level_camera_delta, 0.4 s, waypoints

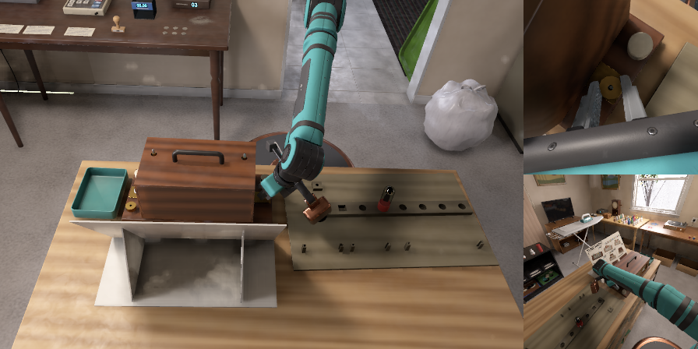R 62 907 802, -32 89 32, 70 0 71, 26. Camera 954, 4 72 69, 100 -5 0

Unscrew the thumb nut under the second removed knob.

R502498502500397500492
